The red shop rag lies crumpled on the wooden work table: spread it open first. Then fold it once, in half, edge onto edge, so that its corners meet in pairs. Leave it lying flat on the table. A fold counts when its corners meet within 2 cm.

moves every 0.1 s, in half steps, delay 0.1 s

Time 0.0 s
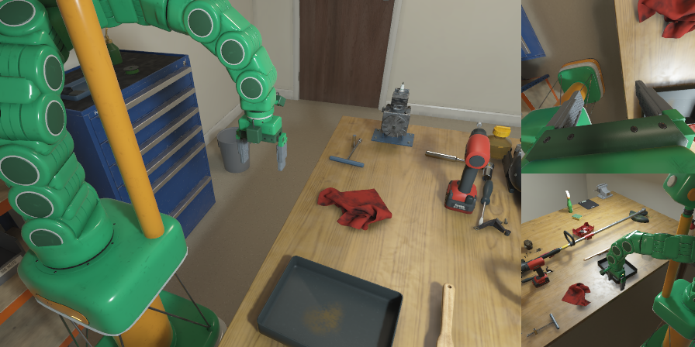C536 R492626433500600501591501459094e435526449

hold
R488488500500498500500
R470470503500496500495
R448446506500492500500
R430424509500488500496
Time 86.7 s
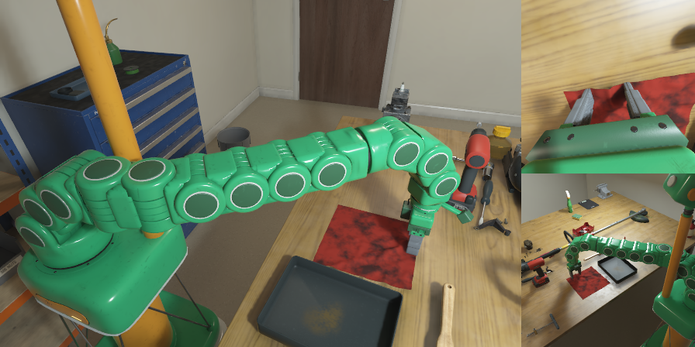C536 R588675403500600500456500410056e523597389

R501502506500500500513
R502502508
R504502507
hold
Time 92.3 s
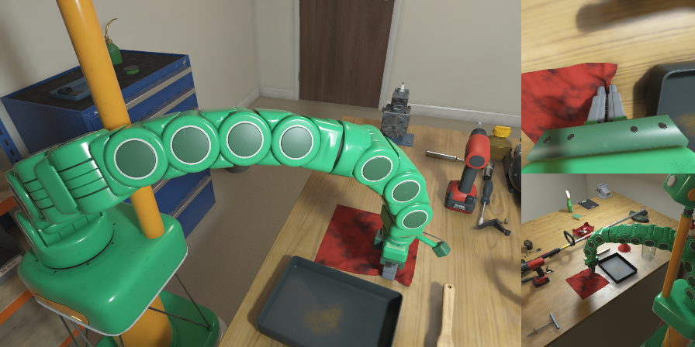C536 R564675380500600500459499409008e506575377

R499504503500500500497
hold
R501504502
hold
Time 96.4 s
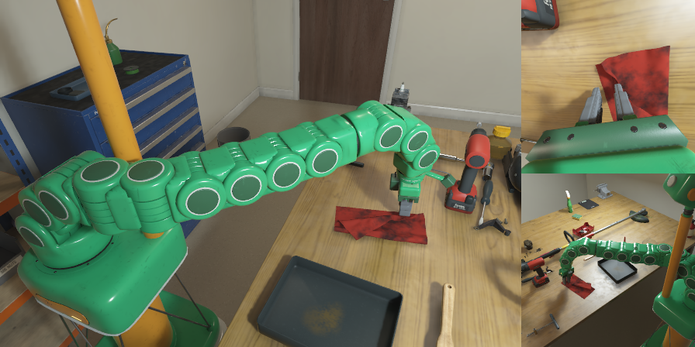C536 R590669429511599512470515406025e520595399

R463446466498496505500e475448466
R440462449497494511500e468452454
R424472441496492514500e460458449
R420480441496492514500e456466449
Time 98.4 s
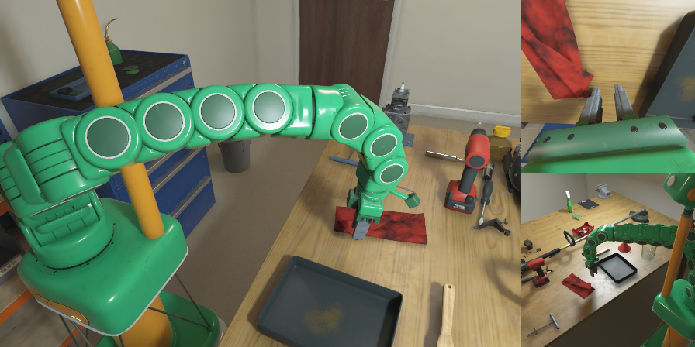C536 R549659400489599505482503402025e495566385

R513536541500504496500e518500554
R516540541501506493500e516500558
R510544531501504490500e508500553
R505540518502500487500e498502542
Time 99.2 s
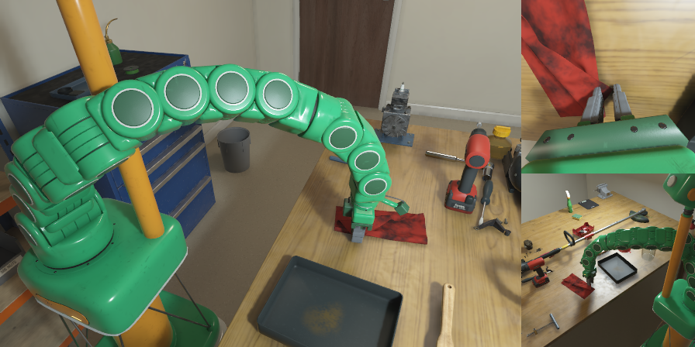C536 R552674411499600508479508403021e498568401

hold
R500502500
hold
hold
R501502502500500500496
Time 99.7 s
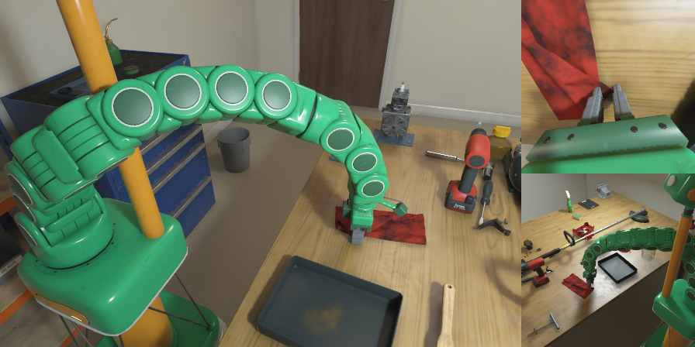C536 R552675411500600507479507402021e498569402

R500502504
R501502506500500500496
R501502506e508496507
R501502506501500502496e508496507
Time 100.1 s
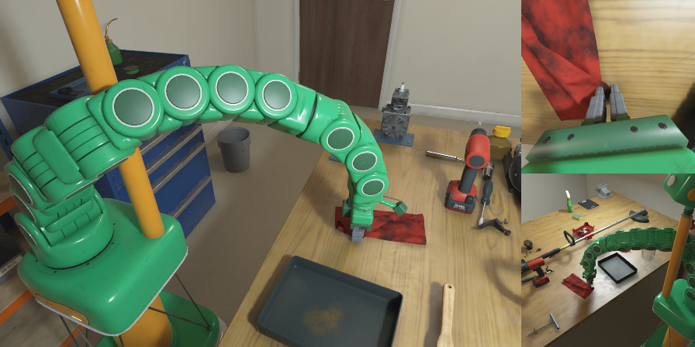C536 R553675412500600507479507402013e498569402

R501502506
R500502504500500500497
hold
R500502500500500500506
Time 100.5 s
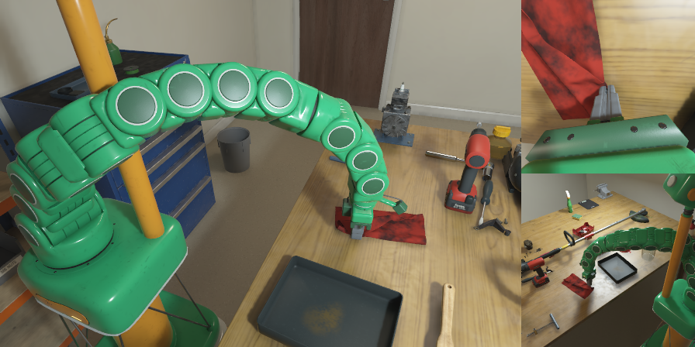C536 R553675413500600508479508403002e499568403

R500502500500500500497
hold
hold
R502502499500500500505
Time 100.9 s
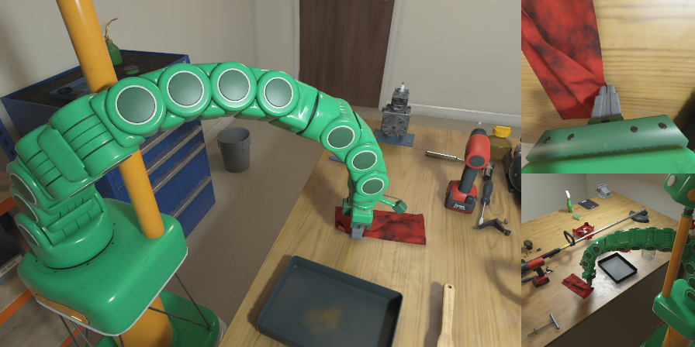C536 R553675413500600508479508403002e498568404

hold
hold
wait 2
R498486505499498507500
R496470514501496513500
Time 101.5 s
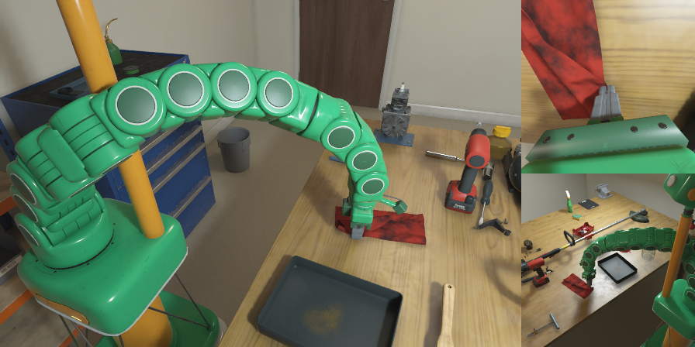C536 R553675413500600508479508403002e499568403

R494458522501490515500
R496450530504484516500
R493450538504482516500
R490450544505480513500
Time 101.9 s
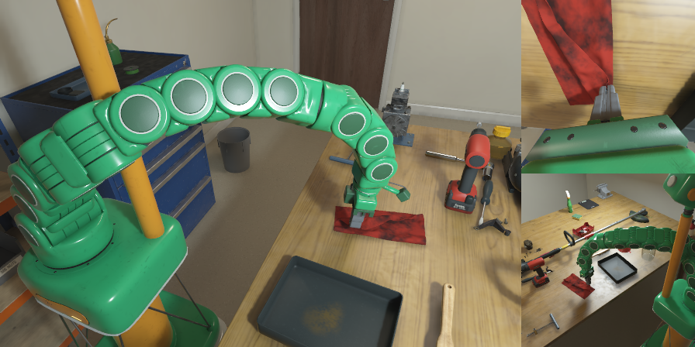C536 R552667417489599508486507401002e501566401

R487456551506480511500
R488464557506480506500
R487494555504480503500
R488522550502480499500
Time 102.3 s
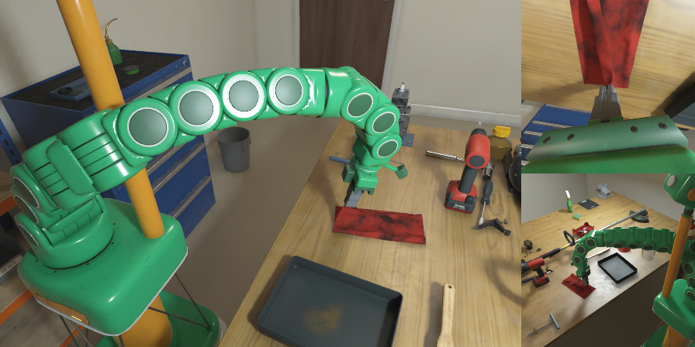C536 R549657428481598509500509400002e503565403

R489538542501484497500
R490542533500490496500
R492540527500494496500
R494536522498498496500
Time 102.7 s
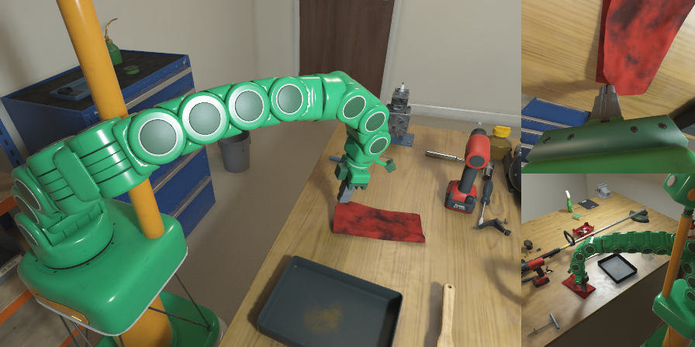C536 R547664437482598507512509401002e502572408

R496532518e498514522
R496526514499500498500
R498514508
hold
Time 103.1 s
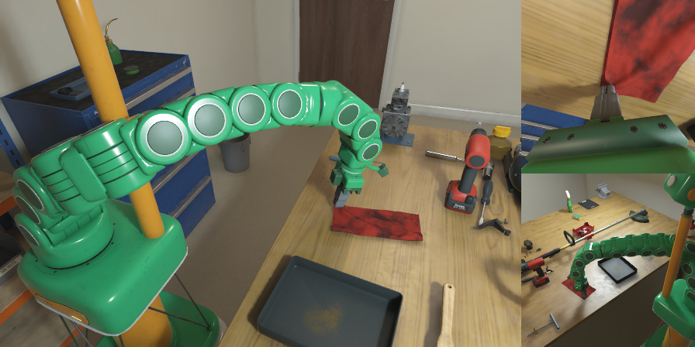C536 R546672441483598505513508401002e502576412

hold
hold
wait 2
R499502503500500500510
R498506508500500500511
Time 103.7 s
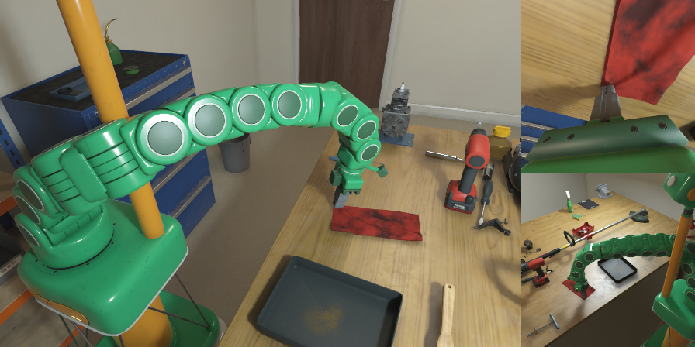C536 R546672442483598505513508401002e502576412

R496506509
R496502509500500500505
R497500511
R496500514
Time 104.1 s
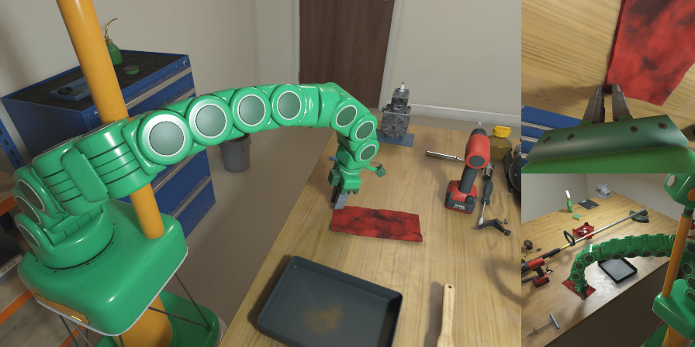C536 R545673444483598505513508401018e502577413

R492500518e495492521
R491496521500500500506e494486526
R494478515502504504500e501482513
R496460505504508507509e506478494
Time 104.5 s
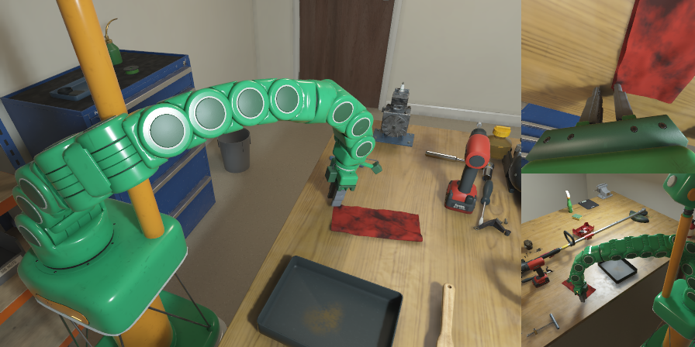C536 R544673447483598506513508401024e501576417

R495448491504510511500e507470480
R493440474503510514514
R487446450502512512500
R483456427499512510514e492458461
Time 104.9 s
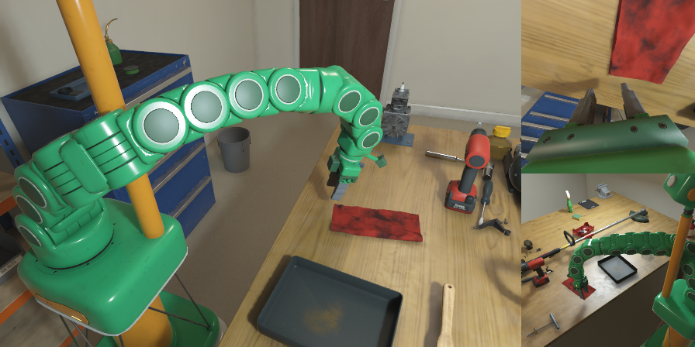C536 R542661444476597510504511401047e502569413

R479462416497512511500e491458462
R479464411497512511513e491460459
R479464411497510511500e493464458
R481466415497510511507e495468457
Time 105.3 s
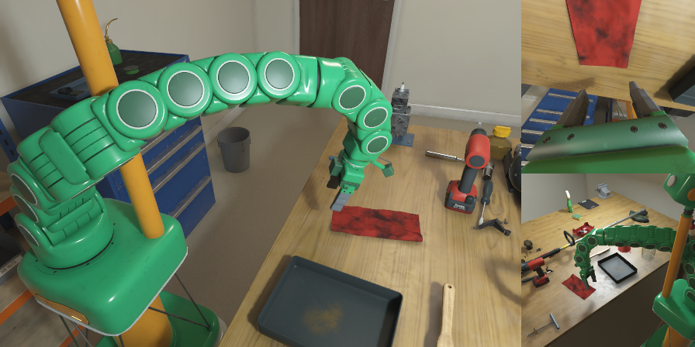C536 R538653426470595511494510401073e499560405

R483472432496508509500
R487480452497506506500
R493490474
hold
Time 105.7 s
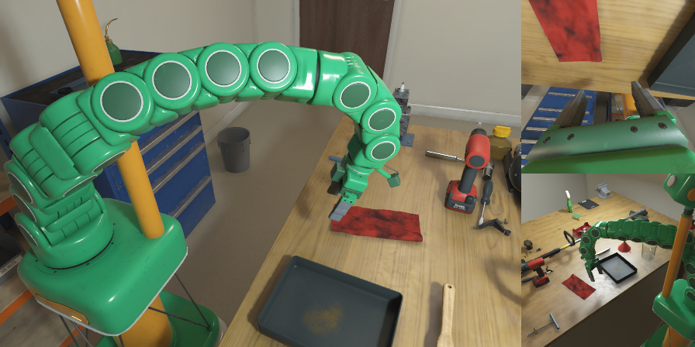C536 R535647413467594512488508401080e498554398

hold
hold
hold
hold
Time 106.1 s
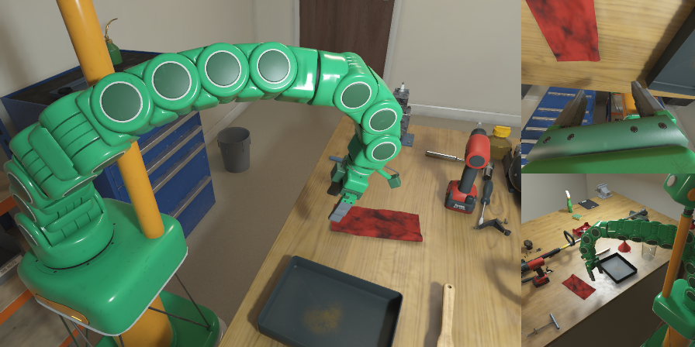C536 R535647413466593511488508401080e498554397

hold
hold
hold
hold
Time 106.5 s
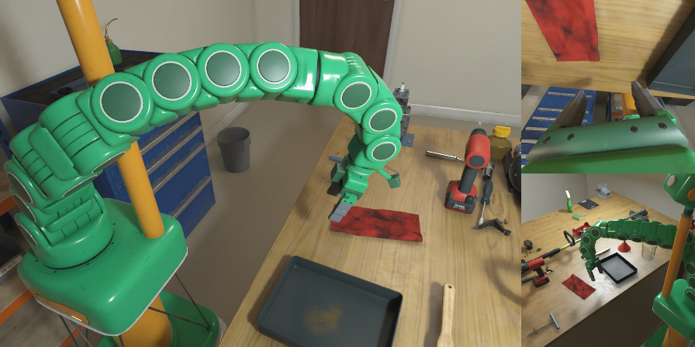C536 R535647413466593511488508401080e498554397

hold
hold
hold
hold
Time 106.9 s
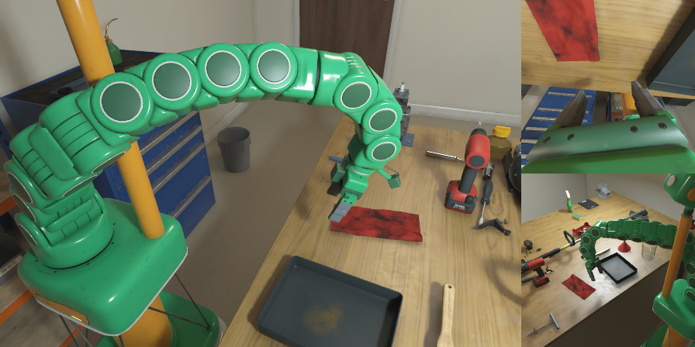C536 R535647413466593511488508401080e498554397

done
